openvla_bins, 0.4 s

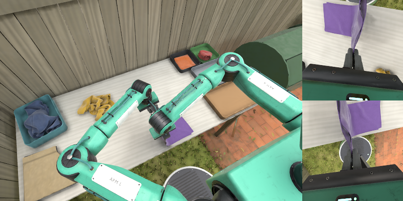R 65 167 818, 14 39 91, 88 -47 7, 3. L -2 54 887, 20 50 84, -88 47 -7, 3. Base. Camera 1067, 2 -53 -85

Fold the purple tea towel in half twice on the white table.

116 154 158 116 106 141 5 115 153 157 115 107 141 5 128 128 128
